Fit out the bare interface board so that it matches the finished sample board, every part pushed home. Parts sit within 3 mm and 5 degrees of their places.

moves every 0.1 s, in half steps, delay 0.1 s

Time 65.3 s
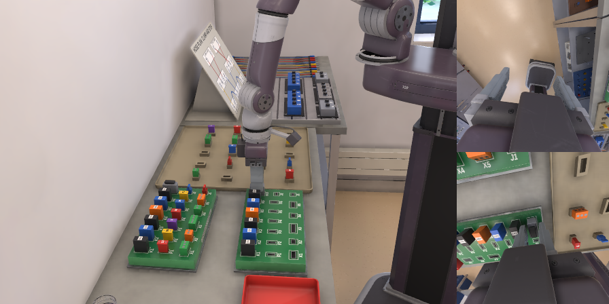C528 R511647485500600500511500599026e534526498 L604616383500600500419500559094e635513426

R544464544
R559480559
R564494566
R567504565
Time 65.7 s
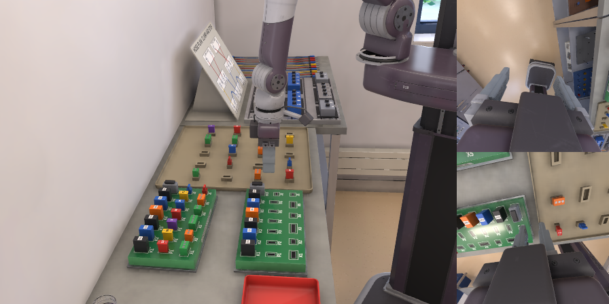C528 R521640495499600500511500599026e537516503 L605616383500600500419500559094e635512426

R566510563e490500522
R552522550
R535530533
R520528518
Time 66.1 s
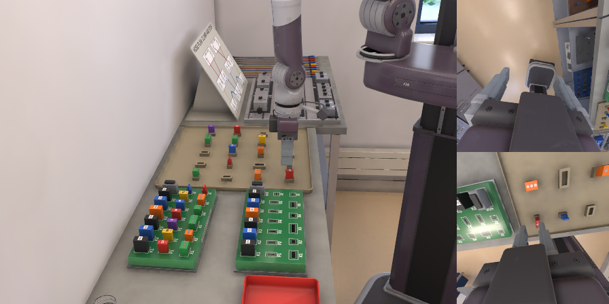C528 R533645507500600500511500599026e535518508 L605616383500600500419500559094e635512426

R509518509
hold
hold
hold
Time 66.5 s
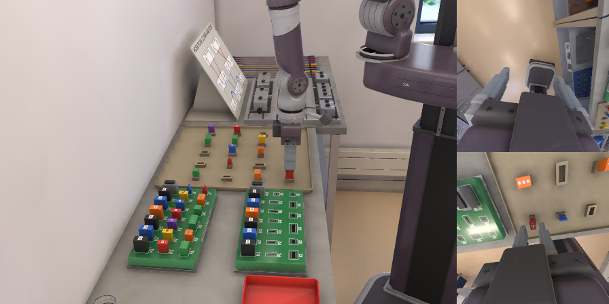C528 R534648508500600500511500599026e534521508 L604616383500600500419500559094e635512426

R503516499 Le503508503
R503534499
R502534501
R502524501
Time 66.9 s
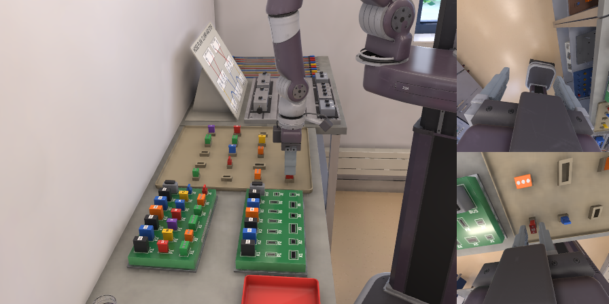C528 R534652508500600500511500599026e533525508 L605615383500600500419500559094e635513426

R502512501
R502502501
hold
hold
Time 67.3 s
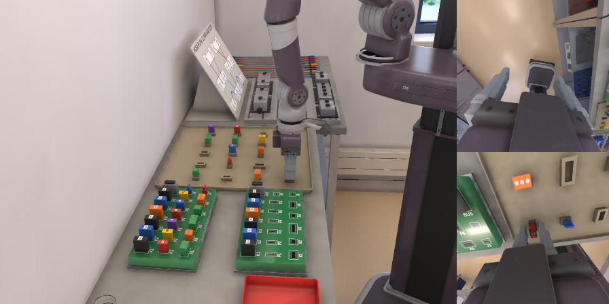C528 R534655508500600500511500599026e532528507 L605616383500600500419500559094e635513426

R502498501500500500474
hold
hold
hold
